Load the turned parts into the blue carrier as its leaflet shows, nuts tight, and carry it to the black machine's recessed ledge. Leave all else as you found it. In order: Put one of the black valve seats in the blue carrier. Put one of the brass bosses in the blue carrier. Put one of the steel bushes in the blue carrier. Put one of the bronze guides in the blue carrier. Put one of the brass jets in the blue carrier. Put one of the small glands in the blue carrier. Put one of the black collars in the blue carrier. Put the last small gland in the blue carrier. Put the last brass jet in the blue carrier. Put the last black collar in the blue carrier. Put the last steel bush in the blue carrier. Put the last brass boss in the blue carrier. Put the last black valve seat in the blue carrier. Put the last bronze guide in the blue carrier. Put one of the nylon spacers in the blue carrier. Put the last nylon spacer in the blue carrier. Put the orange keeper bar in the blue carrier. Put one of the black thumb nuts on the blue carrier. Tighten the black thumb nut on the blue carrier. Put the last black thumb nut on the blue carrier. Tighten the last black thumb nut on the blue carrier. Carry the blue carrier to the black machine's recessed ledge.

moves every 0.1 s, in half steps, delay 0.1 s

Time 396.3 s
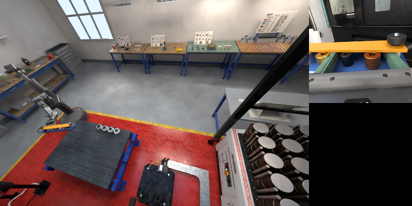C550 R112779402532497405405500468097e024744507

R497460499493502462505 B504494500
R497460499493500462505 B505493500
R497460499495500463505 B505493500
R497460497495502463505 B505493500
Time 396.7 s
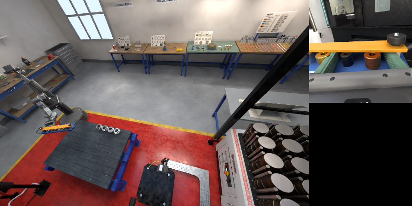C550 R111779398532497405405501468097e023745504

R497462499493502464505 B506492500
R497460499493502464505 B506491500
R497462497495502463505 B506491500
R497460497495502463505 B506491500
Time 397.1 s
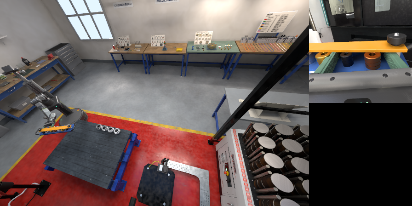C550 R110780394532497405405500468097e022744499

R497458499493502462505 B507492500
R500460500493502462505 B506492501
R500460500493500464505 B506491500
R498460501493500464505 B506491500
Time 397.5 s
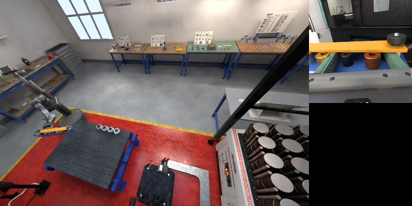C550 R109779390531497405405501469097e021745495

R494460496493502464505 B506492500
R496460495495502463505 B506492500
R497462499495502463505 B505493500
R497460499493502464505 B505493500
